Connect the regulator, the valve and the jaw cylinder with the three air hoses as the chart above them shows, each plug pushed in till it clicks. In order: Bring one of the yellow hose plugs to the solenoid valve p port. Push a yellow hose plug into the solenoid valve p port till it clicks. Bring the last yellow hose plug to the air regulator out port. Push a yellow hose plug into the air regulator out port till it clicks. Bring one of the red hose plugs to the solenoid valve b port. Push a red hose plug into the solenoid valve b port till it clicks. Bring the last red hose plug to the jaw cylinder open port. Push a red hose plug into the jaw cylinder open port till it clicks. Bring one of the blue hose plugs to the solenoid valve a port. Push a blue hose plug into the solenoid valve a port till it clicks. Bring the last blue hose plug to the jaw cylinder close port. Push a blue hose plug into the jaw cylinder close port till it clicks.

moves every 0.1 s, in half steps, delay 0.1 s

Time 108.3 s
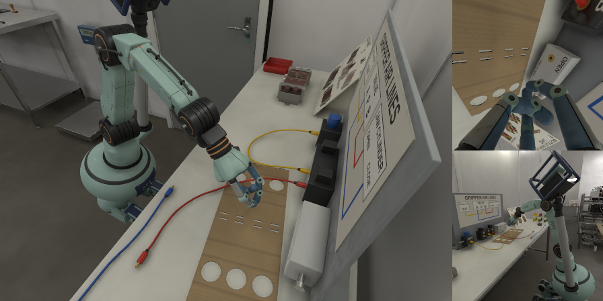C543 R519626339554574460559433456013t500528600i507502645m493503645e425560424

Ri510507501m490506501
Rt500500502
hold
hold
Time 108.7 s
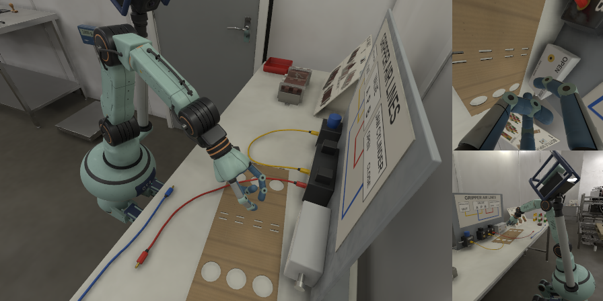C543 R519626339554574460559433456030t500528602i518510646m483510646e425560424

hold
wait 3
R470502492500504500500
R438506483500512500500
R413506476500530500500
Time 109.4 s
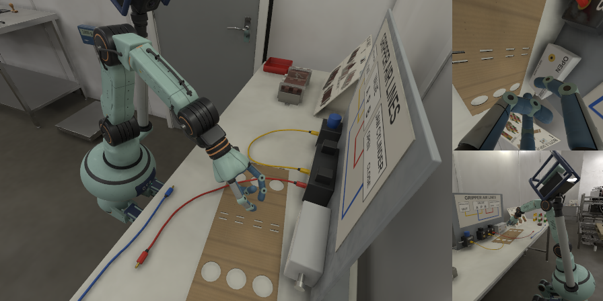C543 R517627339553574459559433455030t500528603i518511646m482510646e424559424

R406508474500546500500
R406508474499552502500
R406508474499556502500
R411506475500558500500
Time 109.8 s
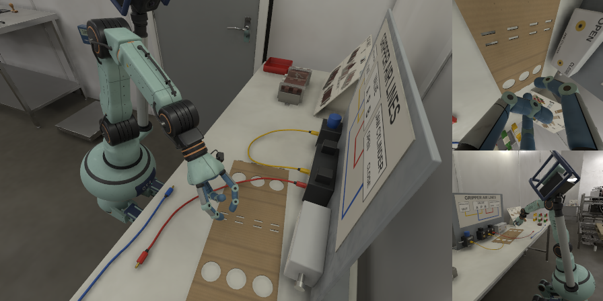C543 R497628333540574446544433440031t500528602i518511646m482510646e418557430

R415506474500558500500
R416508473499556502500
R416508473499556502500
R415514474499556502500
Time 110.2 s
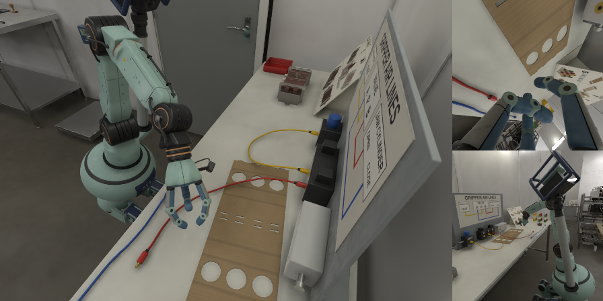C543 R478630327515574435516433427031t500528603i518511646m482510646e416556432

R416522473499556502500
R419540475499558502500
R428554476498552501500
R449560482498538501500
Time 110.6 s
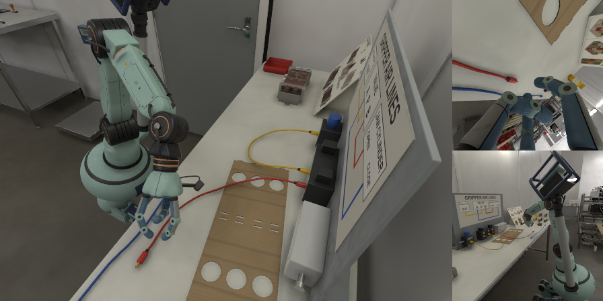C543 R459636322487574434486433427031t500528603i518511646m482510646e419557428

R467554489500524500500
R484534496501512502500
hold
hold
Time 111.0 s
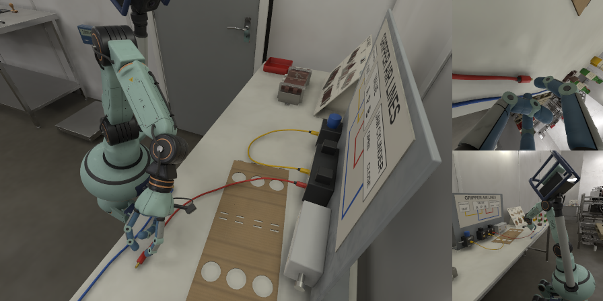C543 R451646319475574438472433431031t500528602i518511646m482510646e423560422

hold
hold
hold
hold
R496512495
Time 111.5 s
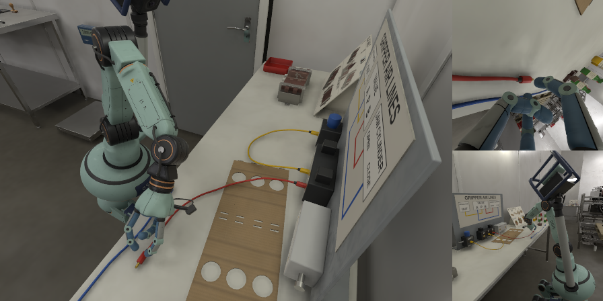C543 R451647319474574438472433431030t500528603i518511646m482510646e423560422

R491526490
R491534492
R497530497499500498500
R500518500
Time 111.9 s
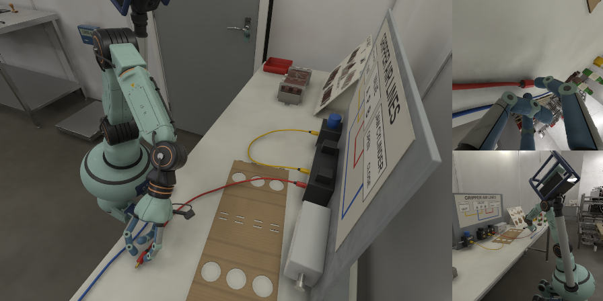C543 R449651318474574438472433431031t500528602i518511646m482510646e425561420

hold
hold
hold
R500502500
R500504500
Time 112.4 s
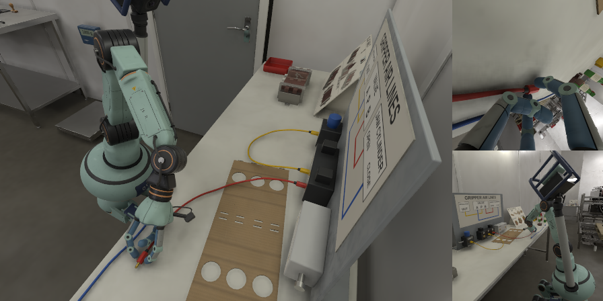C543 R449653318475574438471433431031t500528602i518511646m482510646e425561419

hold
Rm499500501
Ri500498501
Rm498499501
Ri500497501m498498501
R499502498
R499500498i502496500m499497500
hold
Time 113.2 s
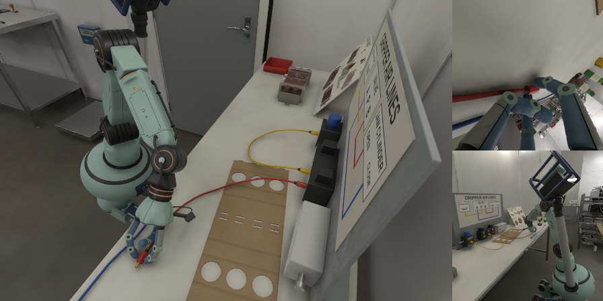C543 R450653318475574438471433432031t500528602i517511647m481511647e425561419

hold
Ri501502499m502502499
Ri501503499m502503498
Ri501504499m503503498
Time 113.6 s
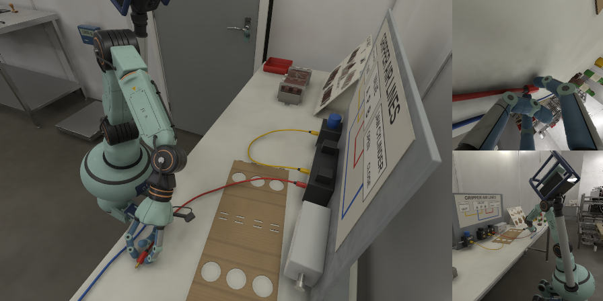C543 R449653317475574438471433432030t500528603i518509647m481510647e425561419

Ri500502500m500501500
R500498500i500499500m499499501
hold
hold
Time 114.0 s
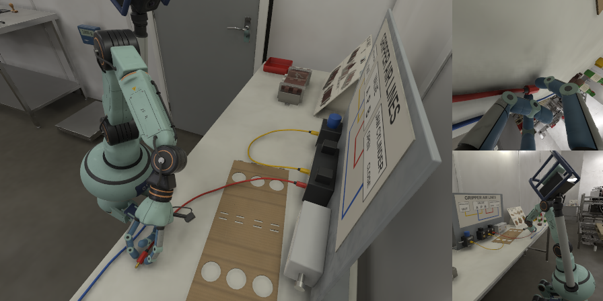C543 R449653317475574438471433431032t500528602i519512646m482512646e425561419

Ri497498501m503497500
Ri488493497m512492496
Ri488493497m513492496
Ri487492495m513492495
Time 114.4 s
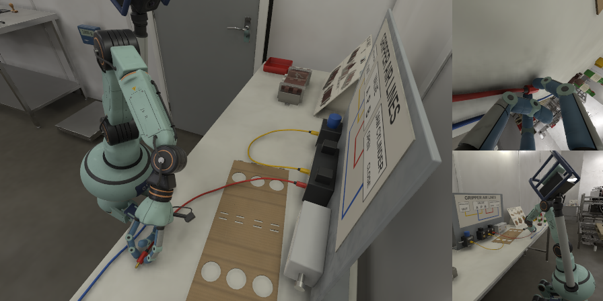C543 R449653317475574438471433432024t500528602i514508646m487508646e425561419

Ri486492494m514492494
Ri485493493m514493493
hold
hold
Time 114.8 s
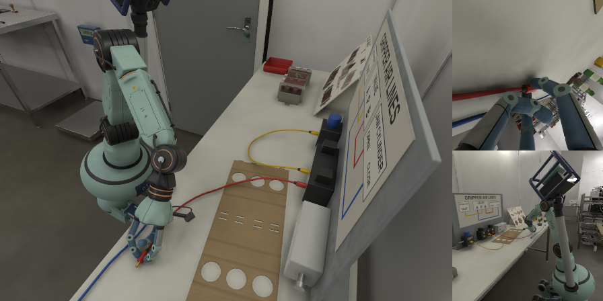C543 R449653317475574438471433432021t500528602i513506646m487505646e425561419

Ri486495493
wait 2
R521482506
R541460512500496500500
R560450519501482502500
R572452524503466503500
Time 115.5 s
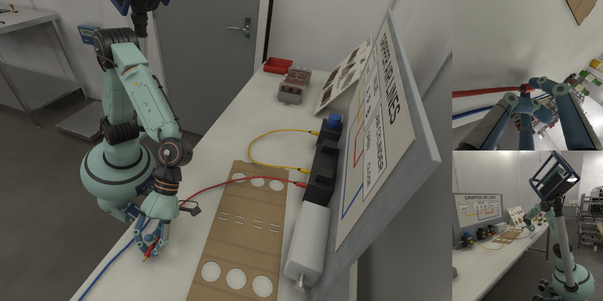C543 R456647319476574437474433431020t500528603i513503646m487502646e425561420

R577462526503458503500
R578472528501456504500
R577484526501456504500
R575490527501456504500
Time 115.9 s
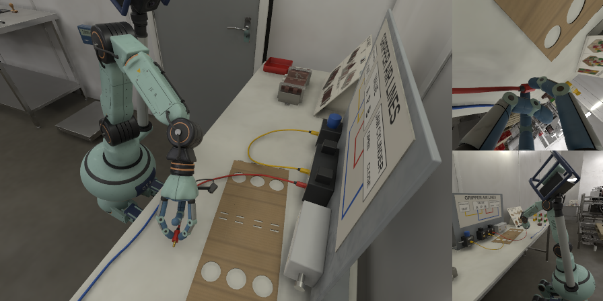C543 R473640325494574433498433426020t500528602i513503646m487502646e422559425

R571494526501456504500
R569496527499456502500
R571496526499454502500
R571496526499454504500
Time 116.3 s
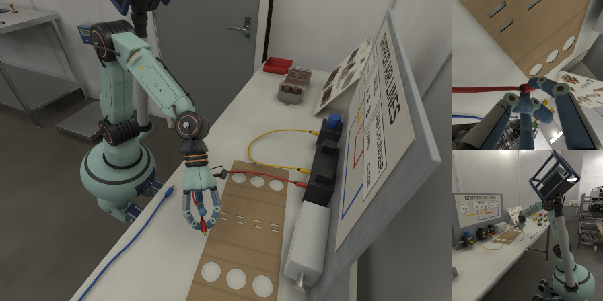C543 R489638331513574434524433430020t500528603i513503646m487502646e422558427

R570496524499454504500
R570496522501456502500
R570494524499456502500
R573494526499456502500
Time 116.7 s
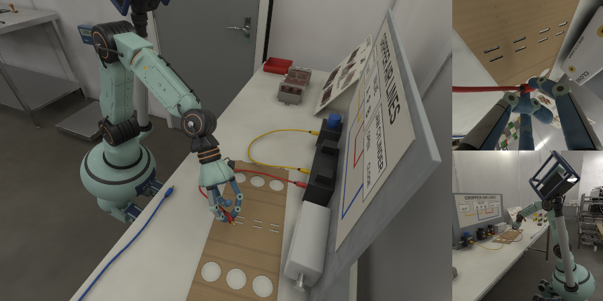C543 R505637337532574441548434443020t500528602i513503646m487502646e423558427

R576492523499456502500
R579488520499454502500
R584480514496454501500
R583472506496458501500
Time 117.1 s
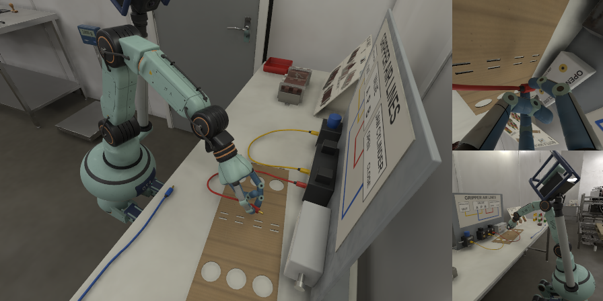C543 R522635342548574453566434463020t500528603i513503646m487502646e427560424

R572468495498466501500
R553468488500478500500
R527480492
R508494498
